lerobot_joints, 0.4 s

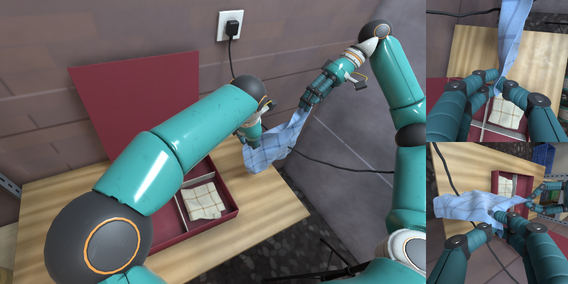R joints 112 89 -39 73 132 -110 -57, 507 -324 1078, -1 65 -76, -1 76 65, 0, tips 0 -4 146, 12 4 147, -12 3 147. L joints 160 39 -100 82 127 -61 70, 522 -128 1012, 19 -39 -90, -98 -3 -20, 0, tips 0 5 146, 12 -6 148, -12 -1 147. Torso joints 308. Base. Camera 252 191 1447, 53 -39 -75, -51 -85 8
{"right_j1.pos": 111.9, "right_j2.pos": 89.0, "right_j3.pos": -39.4, "right_j4.pos": 72.5, "right_j5.pos": 132.2, "right_j6.pos": -109.6, "right_j7.pos": -56.6, "right_grip.pos": 0, "right_thumb_x.pos": 0.0, "right_thumb_y.pos": -3.9, "right_thumb_z.pos": 145.7, "right_index_x.pos": 11.5, "right_index_y.pos": 3.9, "right_index_z.pos": 147.5, "right_middle_x.pos": -11.5, "right_middle_y.pos": 3.0, "right_middle_z.pos": 147.5, "left_j1.pos": 160.4, "left_j2.pos": 39.2, "left_j3.pos": -99.8, "left_j4.pos": 82.2, "left_j5.pos": 127.4, "left_j6.pos": -61.0, "left_j7.pos": 69.9, "left_grip.pos": 0, "left_thumb_x.pos": 0.0, "left_thumb_y.pos": 5.1, "left_thumb_z.pos": 145.8, "left_index_x.pos": 11.5, "left_index_y.pos": -5.9, "left_index_z.pos": 147.6, "left_middle_x.pos": -11.5, "left_middle_y.pos": -1.2, "left_middle_z.pos": 146.9, "t1.pos": 307.7, "forward.pos": 0.0, "left.pos": 0.0, "turn_left.pos": 0.0}

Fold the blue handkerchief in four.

{"right_j1.pos": 106.6, "right_j2.pos": 91.3, "right_j3.pos": -40.0, "right_j4.pos": 75.5, "right_j5.pos": 131.9, "right_j6.pos": -104.0, "right_j7.pos": -57.9, "right_grip.pos": 0, "right_thumb_x.pos": 0.0, "right_thumb_y.pos": 8.3, "right_thumb_z.pos": 139.6, "right_index_x.pos": 11.5, "right_index_y.pos": -6.3, "right_index_z.pos": 142.8, "right_middle_x.pos": -11.5, "right_middle_y.pos": -6.7, "right_middle_z.pos": 142.8, "left_j1.pos": 157.3, "left_j2.pos": 30.4, "left_j3.pos": -93.5, "left_j4.pos": 67.3, "left_j5.pos": 121.6, "left_j6.pos": -79.8, "left_j7.pos": 65.1, "left_grip.pos": 0, "left_thumb_x.pos": 0.0, "left_thumb_y.pos": -7.0, "left_thumb_z.pos": 139.4, "left_index_x.pos": 11.5, "left_index_y.pos": 5.7, "left_index_z.pos": 142.4, "left_middle_x.pos": -11.5, "left_middle_y.pos": 7.8, "left_middle_z.pos": 142.8, "t1.pos": 310.8, "forward.pos": 0.2, "left.pos": 0.1, "turn_left.pos": 0.0}
